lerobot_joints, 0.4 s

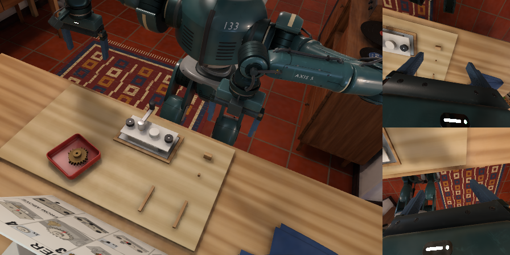R joints 130 83 -102 130 -68 107 44, 293 -330 174, 0 0 -100, 11 -99 0, 110. L joints 118 48 -96 120 113 -93 72, 361 168 173, 0 -1 -100, 0 100 -1, 104. Torso joints 359. Base. Camera 875 207 737, -62 -17 -77, -39 91 11
{"right_j1.pos": 129.6, "right_j2.pos": 83.3, "right_j3.pos": -102.5, "right_j4.pos": 130.2, "right_j5.pos": -68.4, "right_j6.pos": 107.4, "right_j7.pos": 43.7, "right_grip.pos": 100, "left_j1.pos": 117.8, "left_j2.pos": 48.1, "left_j3.pos": -96.4, "left_j4.pos": 119.9, "left_j5.pos": 113.2, "left_j6.pos": -92.9, "left_j7.pos": 71.5, "left_grip.pos": 95, "t1.pos": 359.1, "forward.pos": 0.0, "left.pos": 0.0, "turn_left.pos": 0.0}

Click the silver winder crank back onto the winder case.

{"right_j1.pos": 129.5, "right_j2.pos": 83.3, "right_j3.pos": -102.5, "right_j4.pos": 130.2, "right_j5.pos": -68.5, "right_j6.pos": 107.3, "right_j7.pos": 43.6, "right_grip.pos": 100, "left_j1.pos": 120.7, "left_j2.pos": 60.3, "left_j3.pos": -97.9, "left_j4.pos": 122.2, "left_j5.pos": 112.9, "left_j6.pos": -97.6, "left_j7.pos": 62.6, "left_grip.pos": 100, "t1.pos": 359.4, "forward.pos": -0.1, "left.pos": 0.0, "turn_left.pos": 0.0}
